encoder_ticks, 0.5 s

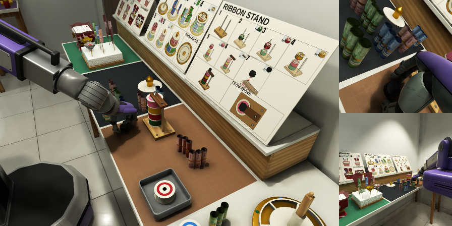R joints 42 70 85 40 -66 -93, 527 -276 19, 0 0 -100, 81 58 0, 43, tips 15 17 122, 24 75 123, 6 75 123, -9 31 78, -18 32 70. Torso joints 715. Base. Camera 444 -988 616, 27 74 -61, 94 -35 0
2524,2842,85,2503,1292,989,43,15,17,122,24,75,123,6,75,123,-9,31,78,-18,32,70,715,0,0,2048

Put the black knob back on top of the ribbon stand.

2524,2842,85,2502,1292,989,30,15,22,122,24,66,123,7,69,123,-9,31,78,-17,32,71,715,0,0,2048
